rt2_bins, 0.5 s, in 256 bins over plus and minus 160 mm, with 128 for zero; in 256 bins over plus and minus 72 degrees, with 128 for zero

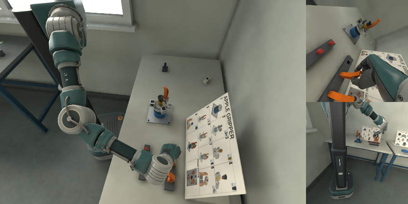R 397 -595 902, 32 -11 -94, 33 94 0, 8, tips 15 30 125, 16 61 126, 7 44 74, -10 41 66, -22 39 59. Base. Camera 269 -827 1653, 12 60 -79, 98 -21 -1

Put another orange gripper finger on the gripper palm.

0 128 128 128 128 128 128 255 128 135 125 128 120 125 128 128 126 128 128 126 128 128 126 128 128 128
